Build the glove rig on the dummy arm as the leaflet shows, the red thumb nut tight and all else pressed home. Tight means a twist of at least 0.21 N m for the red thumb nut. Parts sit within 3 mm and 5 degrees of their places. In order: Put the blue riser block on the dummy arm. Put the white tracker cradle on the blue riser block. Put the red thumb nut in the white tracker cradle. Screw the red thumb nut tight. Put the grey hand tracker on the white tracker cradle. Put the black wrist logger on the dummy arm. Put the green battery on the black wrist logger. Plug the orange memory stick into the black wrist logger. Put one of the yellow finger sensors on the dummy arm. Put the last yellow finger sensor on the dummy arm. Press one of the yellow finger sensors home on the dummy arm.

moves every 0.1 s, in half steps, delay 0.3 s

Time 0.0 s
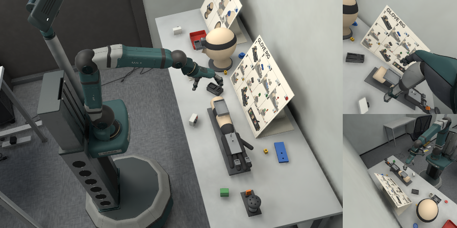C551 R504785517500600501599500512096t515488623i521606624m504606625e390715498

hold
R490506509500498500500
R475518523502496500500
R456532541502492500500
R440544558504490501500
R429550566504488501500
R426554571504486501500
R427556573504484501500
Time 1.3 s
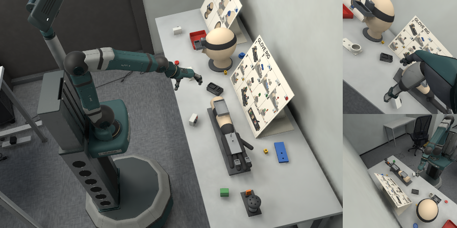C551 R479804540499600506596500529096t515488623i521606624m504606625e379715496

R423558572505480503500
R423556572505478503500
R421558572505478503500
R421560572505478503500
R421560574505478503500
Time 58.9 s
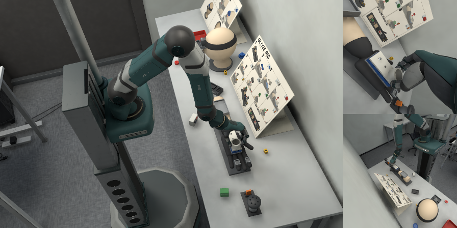C551 R530810454505595469596504526032t516521624i524569625m506567626e485672461

hold
R496500501
R496500499
R495500497
R499500496
hold
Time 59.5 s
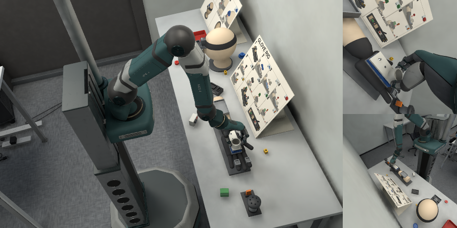C551 R530810454505595470596503526032t515521624i524569625m506567626e485672462

R504500499
hold
R504498501
R502498501
R500500502
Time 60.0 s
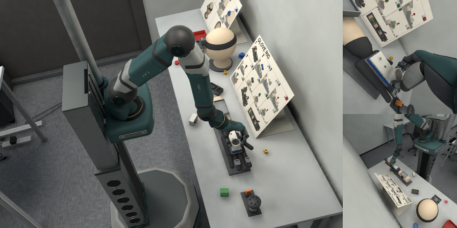C551 R530810454505595469597504526032t516521624i524569625m506567626e485672461

R498500500
hold
R498502499
R498502500
hold
hold
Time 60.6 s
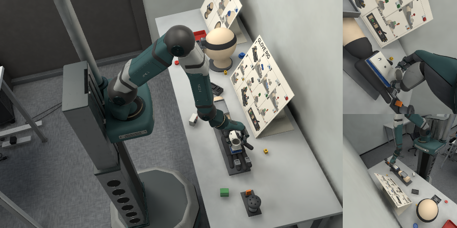C551 R531810454505595469596503526032t515521624i524569625m506567626e485672461

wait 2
R502500501
R504498501
R502498501500498500500
R499498504
R497500503
R494500501500500500500
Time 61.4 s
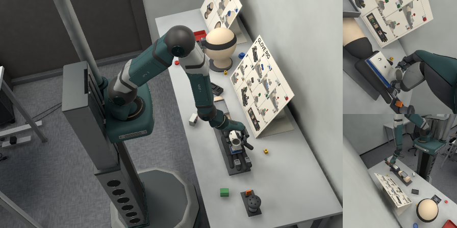C551 R531810454505595470596504526032t515521624i524569625m506567626e485672462

R493500498
R495500495500502500500
Rt503526493i498485495m500487494
R501500496
R503500497
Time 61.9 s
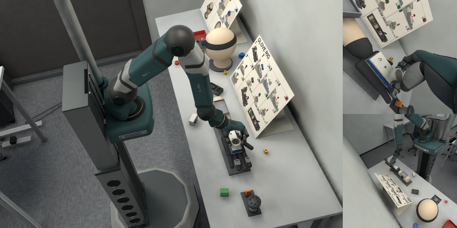C551 R530810454505595469596503527032t515521624i524569625m506567626e485671462

R505500497
R506500501
R505498503
R500498502
Rt502527493i498487497m500489496
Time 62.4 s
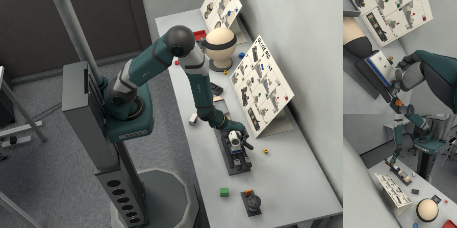C551 R530810454505595469597503526032t517520624i524568625m506566625e485672461

R498500499
R498502499
hold
hold
hold
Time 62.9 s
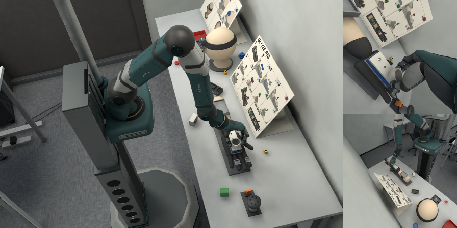C551 R530810454505595469596503526032t516520624i524568625m506567625e485672461

hold
hold
R500504500
R500506502
R500508500
R500508500
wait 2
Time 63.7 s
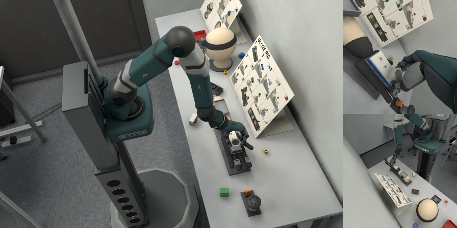C551 R531811454505595469597503526032t515520624i524568625m506567625e486673461

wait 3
Rt501514497i499493498m500494498
Rt501500500i500499500m500499500
Rt500498500i500502500m500502500
Rt500497500i500505500m500505500
Rt500492500i500512500m500514500
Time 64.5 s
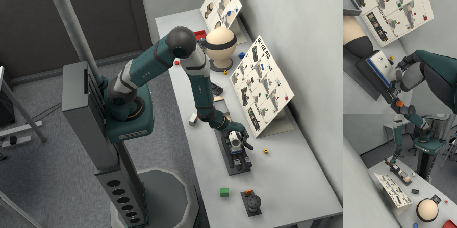C551 R531812454505595470597503526034t515519624i524568625m506567626e486673461

Rt500491500i500512500m500514500
Rt500496500i500507500m500509500
Rt500501500
Rm500499500
hold
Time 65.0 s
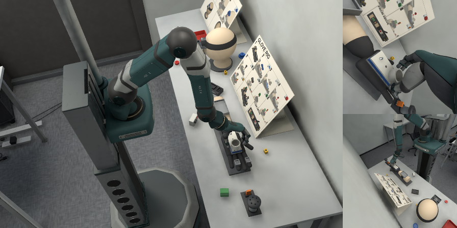C551 R530812454505595469596503526056t515510624i524581625m506582626e486673461

R499486502
R496462507500498500500
R483452533502494500500
R470464571504486501500
R460480600504480501500
R459484613506476501500
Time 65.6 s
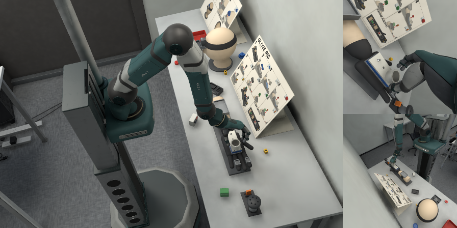C551 R530807455506595470596503527053t515513624i524581625m506581626e483670462

R460484616507476502500
R457486619507474502500
R455492620507472502500
R457502619507472502500
R455512620507472502500
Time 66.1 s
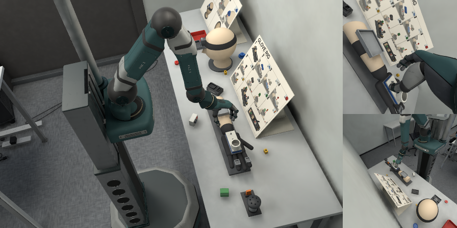C551 R520801481510596475589502545053t515513624i524581625m506581626e475663475

R448520617507472502500
R443524616507472504500
R446528618507472504500
R450530619507474504500
R450532617507474504500
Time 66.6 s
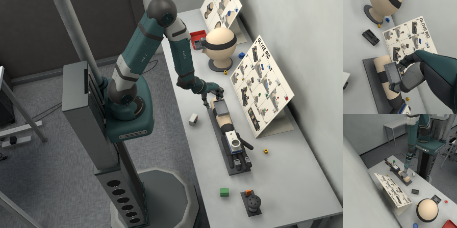C551 R507804513513598484574501568053t515513624i524581625m506581626e471664494

R448530617505474505500
R448530617505476505500
R450530617505478505500
R451530614506480507500
R451528614505482505500
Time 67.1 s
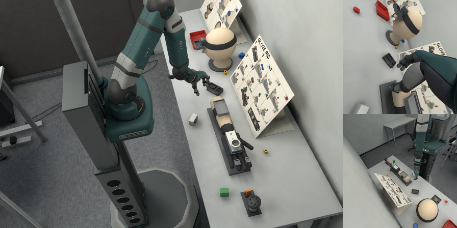C551 R497811539513599490558500582053t515513624i524581625m506581626e469670510

R451530614505482505500
R451530614503484505500
R450530617504486507500
R450526617504488507500
R450518617503488505500
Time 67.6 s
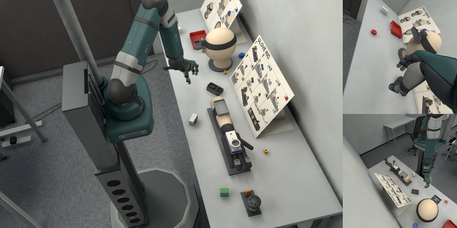C551 R486819568509599496543500590053t515513624i524581625m506581626e462679526

R452514616503488505500
R453514614503490505500
R455516612503492505500
R454514610503494505500
R461518594503494505500
